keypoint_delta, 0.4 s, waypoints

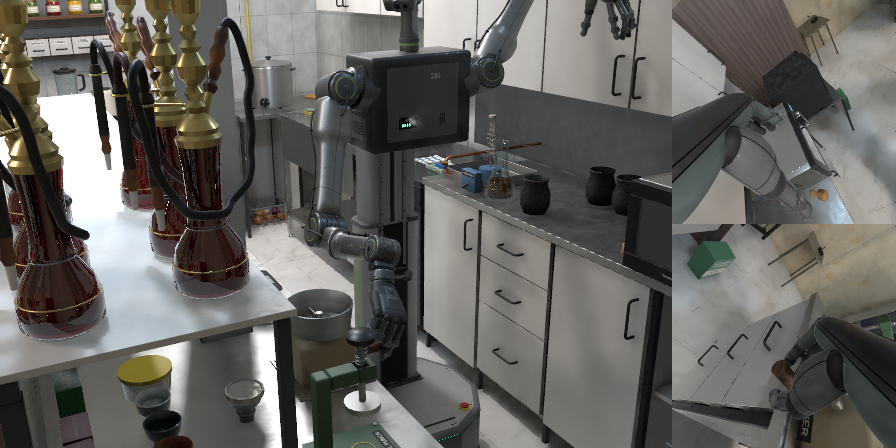R 77 877 1564, -37 91 -17, 42 0 -91, 17, tips 18 31 148, 18 80 149, 7 52 88, -12 48 79, -26 46 71. L 755 187 2125, 0 100 0, -42 0 91, 114, tips 18 13 147, 25 -124 148, 5 -124 149, -15 -125 145, -33 -123 122. Camera 1775, -1 33 94, 100 3 0

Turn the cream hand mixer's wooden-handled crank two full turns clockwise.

R496507500506501490497501508t500506500i501490500m500500500r500500499l500500500 L500500500501500501501500501
